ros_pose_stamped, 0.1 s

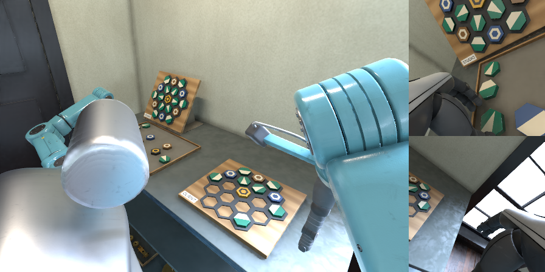R 482 -297 296, 0 0 -100, 100 0 0, 96, tips 15 -12 123, 21 106 124, 4 106 125. L 441 714 54, 0 0 -100, -69 -73 0, 48, tips 15 -16 124, 21 -78 126, 4 -79 125. Base. Camera 199 -374 550, 51 73 -46, 83 -56 3
right_pose: {position: {x: 0.4816, y: -0.2972, z: 0.2957}, orientation: {x: 0.707, y: 0.707, z: 0.000, w: 0.000}}
right_gripper: {position: 0.0960}
right_thumb: {thumb_x: 0.0151, thumb_y: -0.0119, thumb_z: 0.1231}
right_index: {index_x: 0.0212, index_y: 0.1056, index_z: 0.1243}
right_middle: {middle_x: 0.0041, middle_y: 0.1062, middle_z: 0.1253}
left_pose: {position: {x: 0.4411, y: 0.7141, z: 0.0543}, orientation: {x: 0.929, y: -0.370, z: 0.001, w: 0.001}}
left_gripper: {position: 0.0479}
left_thumb: {thumb_x: 0.0153, thumb_y: -0.0156, thumb_z: 0.1243}
left_index: {index_x: 0.0214, index_y: -0.0783, index_z: 0.1255}
left_middle: {middle_x: 0.0041, middle_y: -0.0786, middle_z: 0.1253}
base: {forward: 0.0000, left: 0.0000, turn_left: 0.000}

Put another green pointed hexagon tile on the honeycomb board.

right_pose: {position: {x: 0.4816, y: -0.2973, z: 0.2956}, orientation: {x: 0.707, y: 0.707, z: 0.000, w: 0.000}}
left_pose: {position: {x: 0.4411, y: 0.7141, z: 0.0453}, orientation: {x: 0.929, y: -0.370, z: 0.001, w: 0.000}}
left_gripper: {position: 0.0484}
left_thumb: {thumb_x: 0.0154, thumb_y: -0.0154, thumb_z: 0.1243}
left_index: {index_x: 0.0214, index_y: -0.0787, index_z: 0.1255}
left_middle: {middle_x: 0.0041, middle_y: -0.0782, middle_z: 0.1253}
base: {forward: 0.0000, left: 0.0001, turn_left: 0.000}
